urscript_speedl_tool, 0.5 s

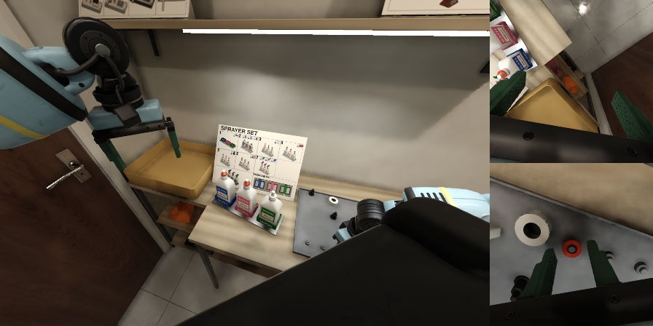R 343 600 241, 0 100 0, -97 0 -25, 40. L -219 234 297, 0 100 0, -93 0 -37, 110. Base. Camera 639, 0 65 76, 100 0 0

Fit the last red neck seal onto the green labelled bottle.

speedl(in_tool([-0.003, 0.001, 0.019, 0.00, 0.00, 0.00]), a=5) # right
rq_move(212) # right
speedl(in_tool([0.000, 0.000, 0.000, 0.00, 0.00, 0.00]), a=5) # left
rq_move(0) # left
set_base([0.000, 0.000, 0.000])
